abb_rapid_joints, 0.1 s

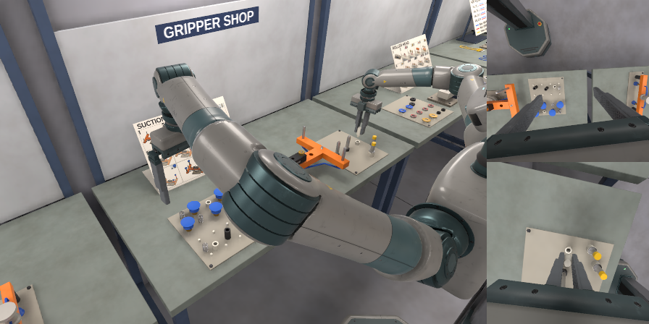R joints 112 63 -123 86 -79 78 111, 609 -531 79, 0 0 -100, -100 4 0, 19. L joints -23 132 31 87 128 -92 18, 544 470 376, 0 0 -100, 0 100 0, 128. Torso joints 679. Base. Camera 9 785 887, 59 -55 -59, -69 -73 -2
T_ROB_R: MoveAbsJ [111.8,62.7,-122.6,85.6,-79.2,77.8,111.1], vmax, fine, tool0;
T_ROB_R: g_MoveTo 18.8;
T_ROB_L: MoveAbsJ [-22.9,131.7,30.7,87.4,127.6,-92.4,17.9], vmax, fine, tool0;
T_ROB_L: g_MoveTo 128.0;
Set_torso [678.7];
Set_base [0.0,0.0,0.0];

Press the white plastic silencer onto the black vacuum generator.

T_ROB_R: MoveAbsJ [115.7,61.2,-120.4,88.6,-77.8,82.7,111.1], vmax, fine, tool0;
T_ROB_R: g_MoveTo 0.0;
Set_base [-0.1,0.1,0.0];
